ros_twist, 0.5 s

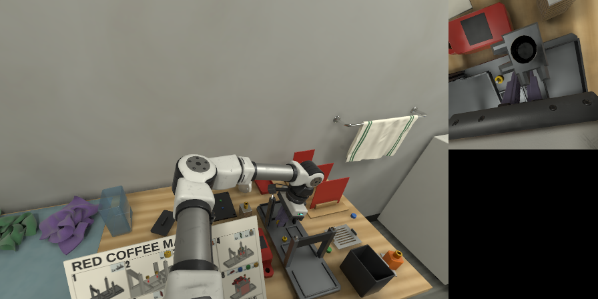R 645 -321 58, 2 26 -97, 100 -9 -1, 12. Base. Camera 255 -20 680, 80 -19 -57, -23 -97 0

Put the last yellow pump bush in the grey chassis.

twist: {linear: {x: -0.004, y: -0.003, z: 0.000}, angular: {x: 0.00, y: 0.00, z: 0.00}}
gripper: {position: 0.000}
cmd_vel: {linear: {x: 0.000, y: 0.000}, angular: {z: 0.000}}
